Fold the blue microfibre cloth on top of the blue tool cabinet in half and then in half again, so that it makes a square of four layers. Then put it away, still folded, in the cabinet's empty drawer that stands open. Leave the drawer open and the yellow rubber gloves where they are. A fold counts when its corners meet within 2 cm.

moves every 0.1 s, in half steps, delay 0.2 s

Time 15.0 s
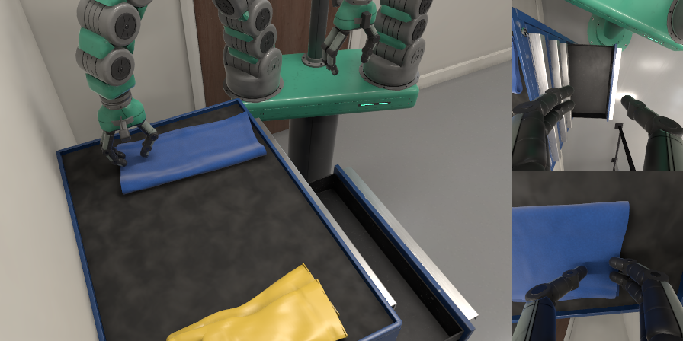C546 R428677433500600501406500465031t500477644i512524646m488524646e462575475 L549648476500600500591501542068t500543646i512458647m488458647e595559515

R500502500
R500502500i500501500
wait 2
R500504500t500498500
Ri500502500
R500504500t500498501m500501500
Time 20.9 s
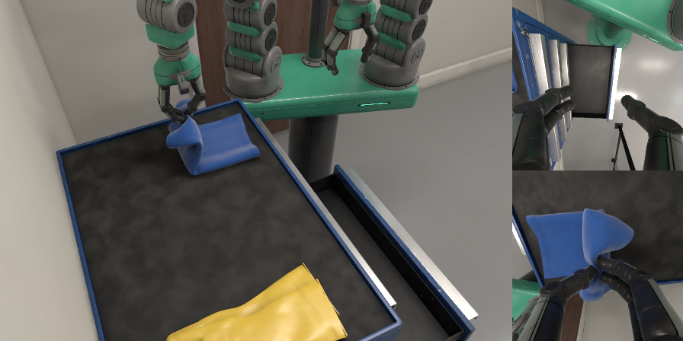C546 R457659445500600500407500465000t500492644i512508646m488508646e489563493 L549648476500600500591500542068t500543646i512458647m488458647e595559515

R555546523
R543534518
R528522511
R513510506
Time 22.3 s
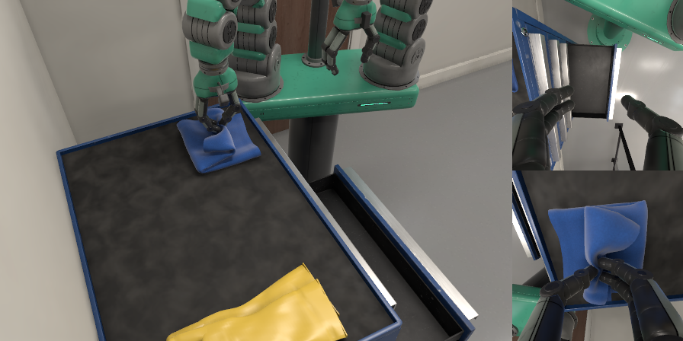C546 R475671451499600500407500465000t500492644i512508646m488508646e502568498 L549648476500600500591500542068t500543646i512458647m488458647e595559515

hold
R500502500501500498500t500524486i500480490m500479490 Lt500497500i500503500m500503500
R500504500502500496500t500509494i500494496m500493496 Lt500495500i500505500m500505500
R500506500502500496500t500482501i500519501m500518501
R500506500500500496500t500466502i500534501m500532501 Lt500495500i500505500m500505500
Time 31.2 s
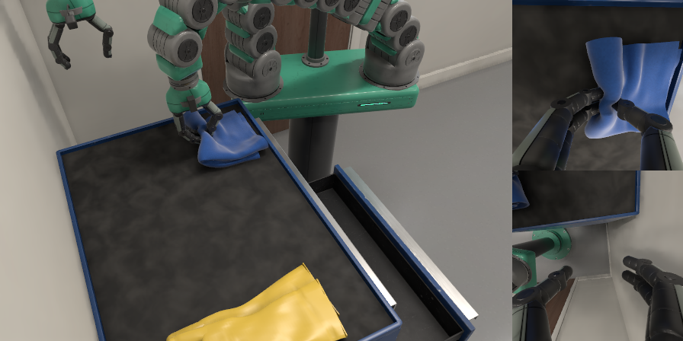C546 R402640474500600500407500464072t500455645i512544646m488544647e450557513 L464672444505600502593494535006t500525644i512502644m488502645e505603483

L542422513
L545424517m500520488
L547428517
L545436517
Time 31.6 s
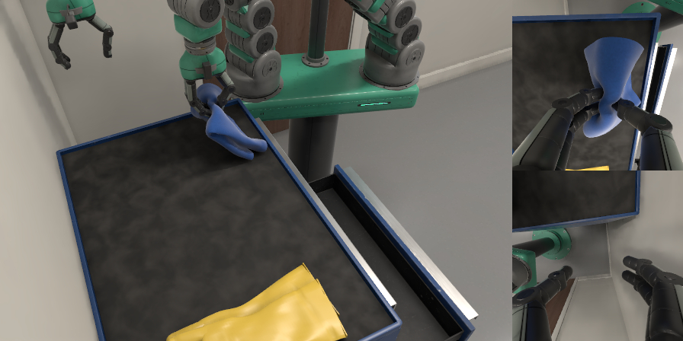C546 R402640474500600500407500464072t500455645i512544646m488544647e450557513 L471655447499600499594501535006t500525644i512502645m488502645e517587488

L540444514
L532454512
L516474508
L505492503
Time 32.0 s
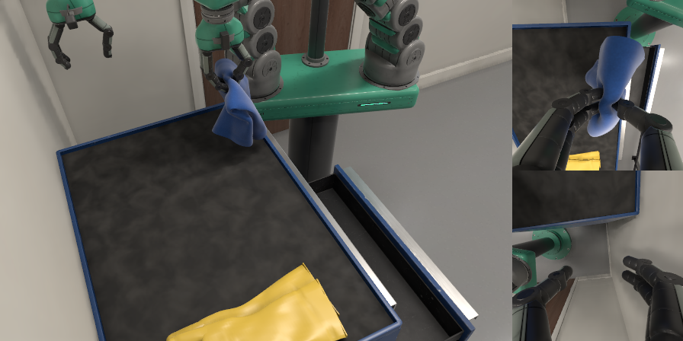C546 R402640474500600500407500464072t500455645i512544646m488544647e450557513 L480641450499600499594501535006t500525644i512502645m488502645e526577492

hold
hold
hold
hold
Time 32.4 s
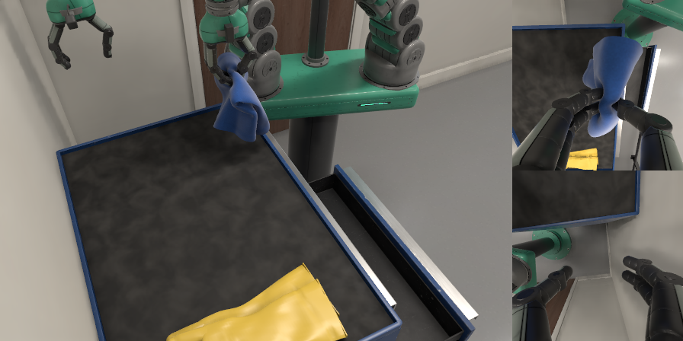C546 R402640474500600500407500464072t500455645i512544646m488544647e450557513 L482639451500600499594500535006t500525644i512502645m488502645e527575493

hold
hold
hold
L526502505500488500500
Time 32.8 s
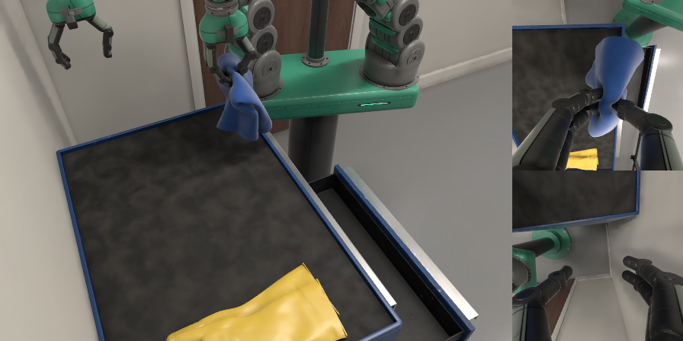C546 R402640474500600500407500464072t500455645i512544646m488544647e450557513 L482639451500600499594500535006t500525644i512502645m488502645e527575493

L557502511500474500500
L585496515502462501500
L599492515500454500500
L611494518501448498500
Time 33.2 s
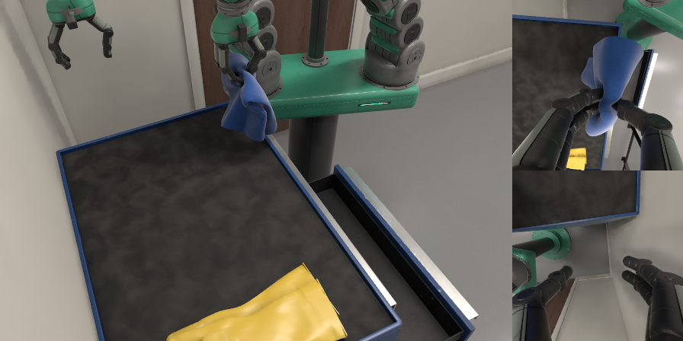C546 R402640474500600500407500464072t500455645i512544646m488544647e450557513 L489640452500600499589500546006t500525644i512503644m488502645e533572494

L611494518500448500500
L611492518502448501500e600470522
L605494516503448499500
L602504517503448499500
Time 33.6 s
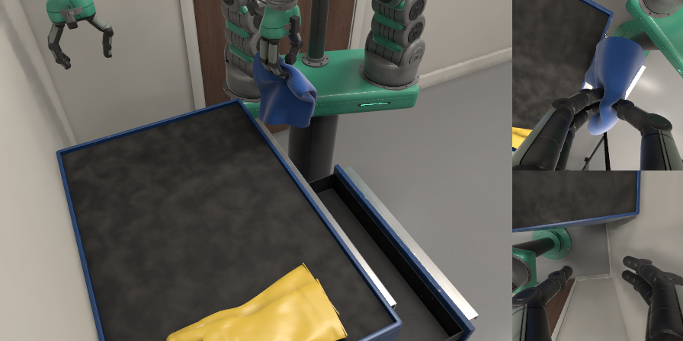C546 R402640474500600500407500464072t500455645i512544646m488544647e450557513 L511639456499600499567502574005t500524644i512503644m488502645e553563500

L601514516501448498500
L590530515501448498500
L579544515501450498500
L567568511503452499500
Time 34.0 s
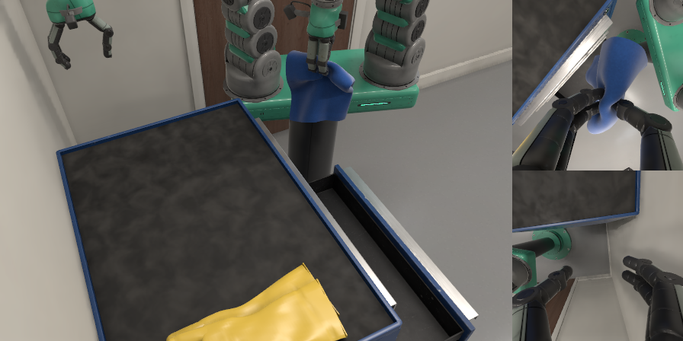C546 R402640474500600500407500464072t500455645i512544646m488544647e450557513 L532641459499600499535501594004t500524644i512503644m488502645e572559506

L556592508503456499500
L539612507501462498500
L522622506500466500500e490542478
L509630504500470500500t500475490e478550466
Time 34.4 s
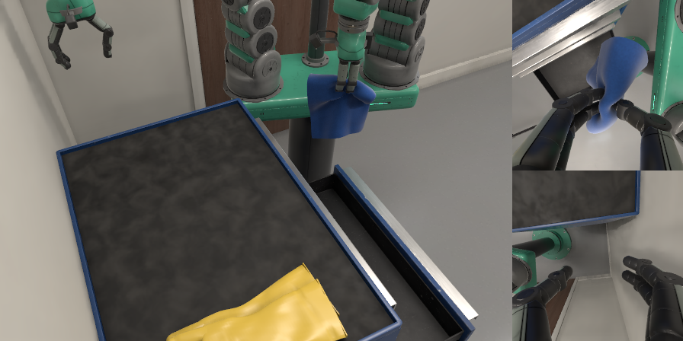C546 R402640474500600500407500464072t500455645i512544646m488544647e450557513 L545657461500600500503500600004t500524644i512504644m488502645e580561508

L501632503500474500500e468556461
L496634498498476499500i500517490e457562456
L494638499499474502500
L495634497497466501500t500475489
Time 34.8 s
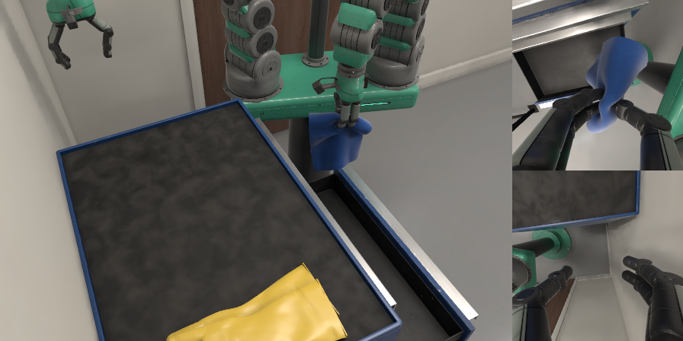C546 R402640474500600500407500464072t500455645i512544646m488544647e450557513 L547681462501600500485500599004t500524644i512504644m488502645e575571501

L497632501497462501500
L498630499497474501500
L500628500
L500628500
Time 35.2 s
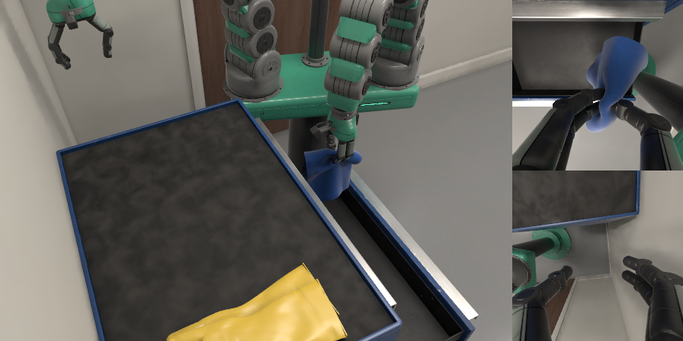C546 R402640474500600500407500464072t500455645i512544646m488544647e450557513 L547713462501600500460500592004t500524644i512504644m488502645e564587490

L497624497
L497616497
L500608496
L504596486
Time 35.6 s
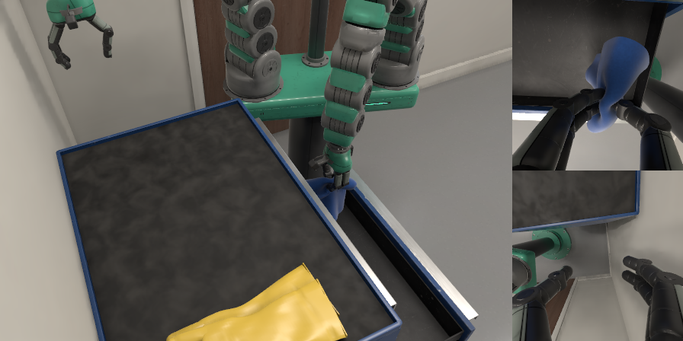C546 R402640474500600500407500464072t500455645i512544646m488544647e450557513 L547739462501600501459500591004t500524644i512504644m488502645e556606477

L511586476
L516574461
L521568455
L521562446
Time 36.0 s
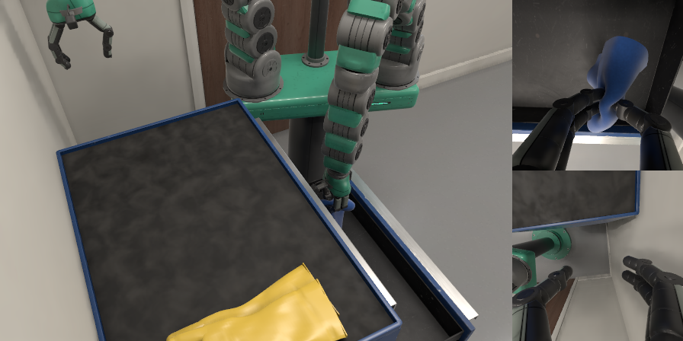C546 R402640474500600500407500464072t500455645i512544646m488544647e450557513 L549759458501600501459500591004t500524644i512504644m488502645e552624466

L522558442
L522554438
L524554438
L525552441
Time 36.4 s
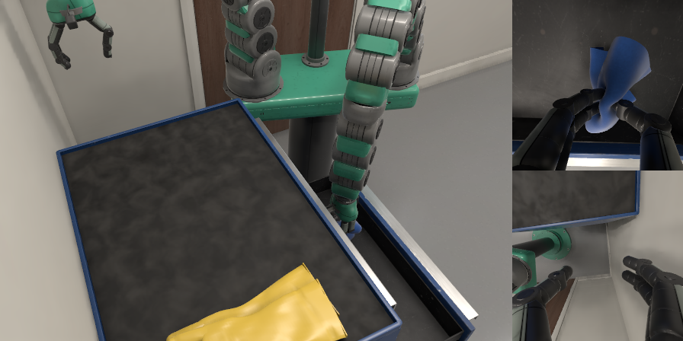C546 R402640474500600500407500464072t500455645i512544646m488544647e450557513 L553770449501600501459500591004t500524644i512504644m488502645e557637455

L525552441
L523548445
L521540450
L515530458
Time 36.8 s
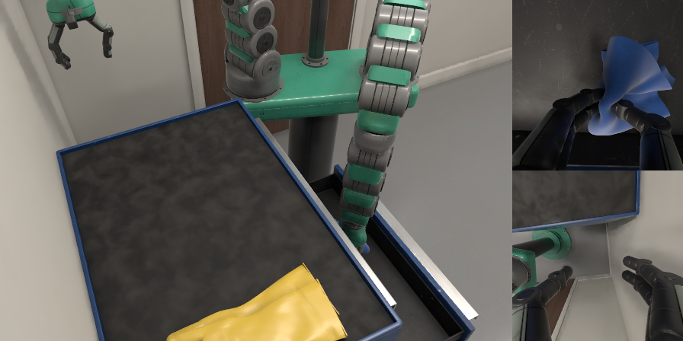C546 R402640474500600500407500464072t500455645i512544646m488544647e450557513 L559782436501600501459499591004t500524644i512504644m488502645e563649446

L513520473
L505508485
hold
hold
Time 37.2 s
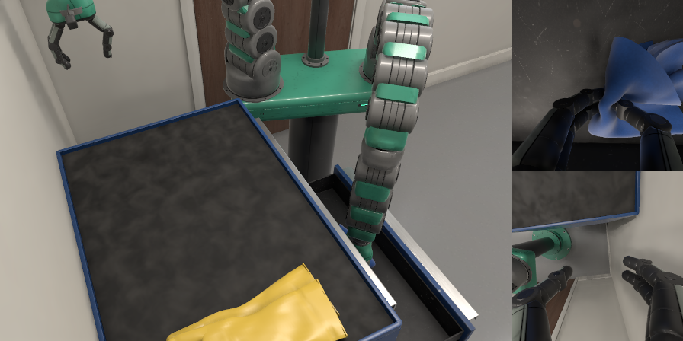C546 R402640474500600500407500464072t500455645i512544646m488544647e450557513 L563788429501600500459500591004t500524644i512504644m488502645e567656440

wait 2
Li500517489
L500496500
L498484504500498500500
L494466508
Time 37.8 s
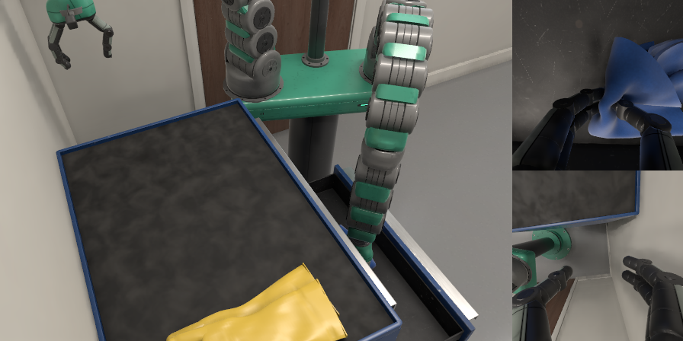C546 R402640474500600500407500464072t500455645i512544646m488544647e450557513 L562788428501600500459500591004t500524644i512504644m488502645e567656440

L491444515
L489430524
L489430533
L488430536
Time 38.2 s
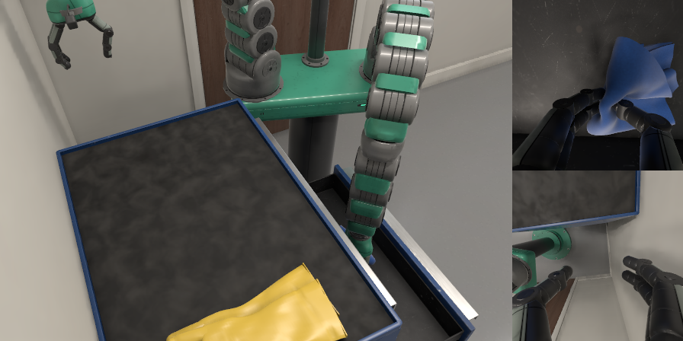C546 R402640474500600500407500464072t500455645i512544646m488544647e450557513 L561781430500600499459501591004t500524644i512504644m488502645e566650443

L485432542
L481434546
L476436546
L475438548
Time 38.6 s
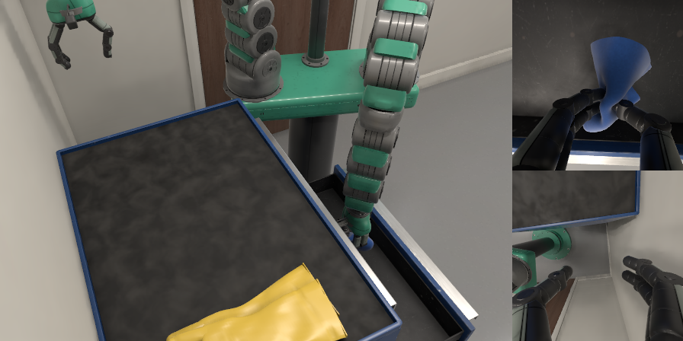C546 R402640474500600500407500464072t500455645i512544646m488544647e450557513 L559767437500600499459501591004t500524644i512504644m488502645e564635451

L476438551
L477440549
L481442542
L485452537
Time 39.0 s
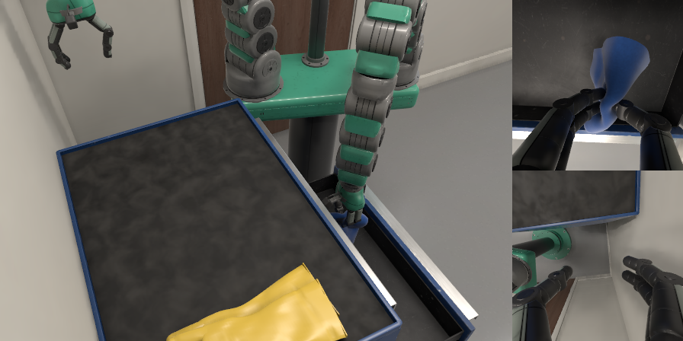C546 R402640474500600500407500464072t500455645i512544646m488544647e450557513 L554753447500600499459501591004t500524644i512504644m488502645e560622461

L489462528e505466527
L493474519e506478516
L496490509502500501500
hold
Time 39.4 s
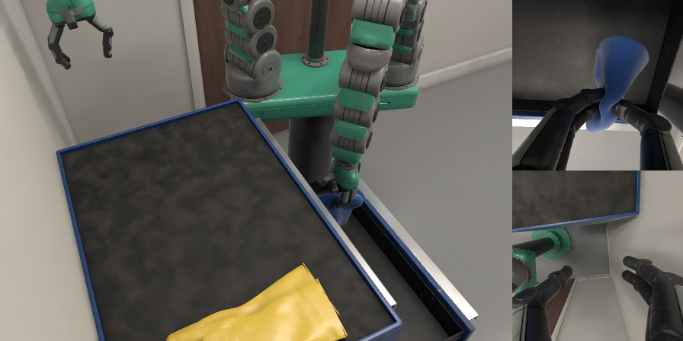C546 R402640474500600500407500464072t500455645i512544646m488544647e450557513 L551743454500600499459501591004t500524644i512504644m488502645e559612470

hold
hold
hold
hold
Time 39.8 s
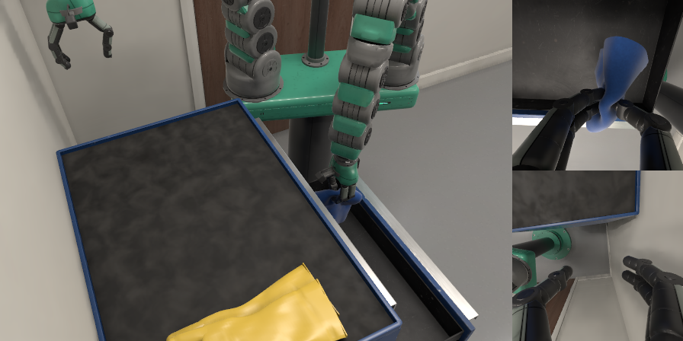C546 R402640474500600500407500464072t500455645i512544646m488544647e450557513 L551742455500600499459501591004t500524644i512504644m488502645e559611471

hold
hold
hold
hold
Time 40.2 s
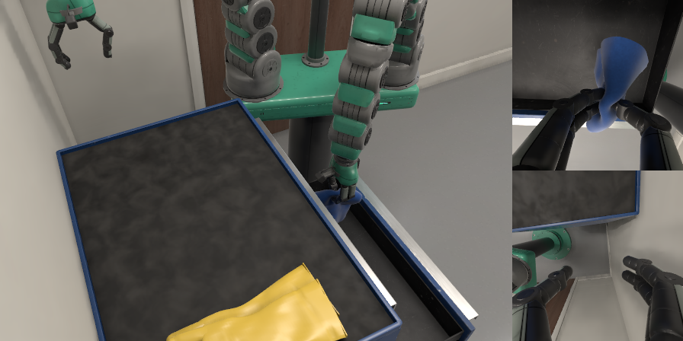C546 R402640474500600500407500464072t500455645i512544646m488544647e450557513 L551742455500600500459500591004t500524644i512504644m488502645e560611471

hold
hold
hold
hold
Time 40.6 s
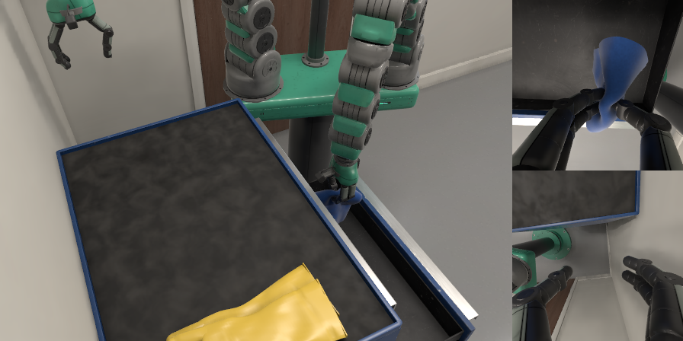C546 R402640474500600500407500464072t500455645i512544646m488544647e450557513 L551742455500600500459500591004t500524644i512504644m488502645e560611471

L496510500
L489524499
L487536499
L488542497
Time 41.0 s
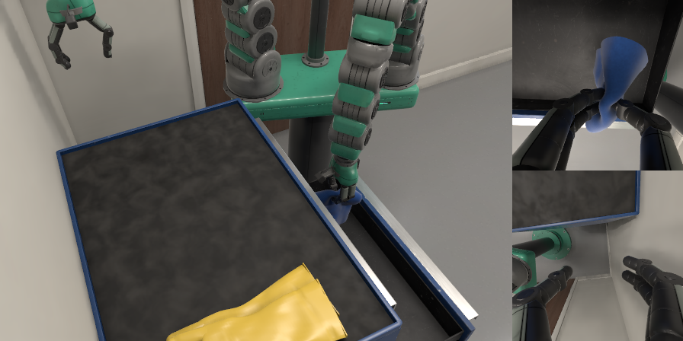C546 R402640474500600500407500464072t500455645i512544646m488544647e450557513 L550742455500600500459500591004t500524644i512504644m488502645e559612470

L497546492
L506546487
L517542483
L523536480
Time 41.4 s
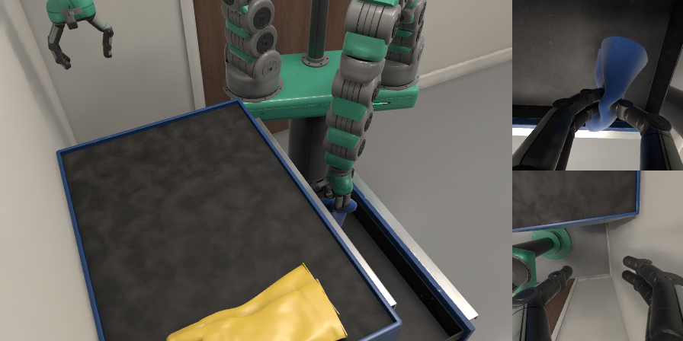C546 R402640474500600500407500464072t500455645i512544646m488544647e450557513 L548751454500600500459500591004t500524644i512504644m488502645e555619466

L526534477
L525536474
L524534476
L522528481
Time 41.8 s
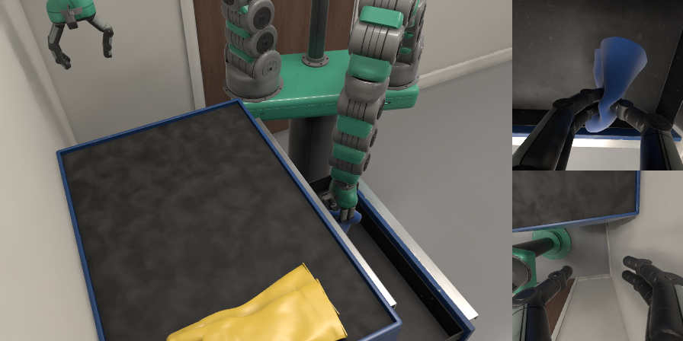C546 R402640474500600500407500464072t500455645i512544646m488544647e450557513 L552759450500600500459500591004t500524644i512504644m488502645e558627460

L518520484
L512516488
L508510493
hold
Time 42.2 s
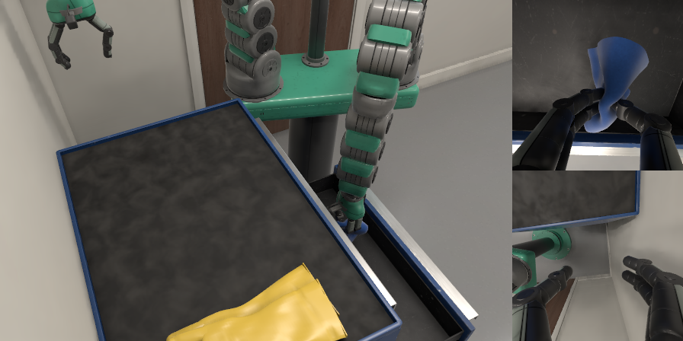C546 R402640474500600500407500464072t500455645i512544646m488544647e450557513 L557765446500600500459500591004t500524644i512504644m488502645e562633455

hold
hold
hold
hold
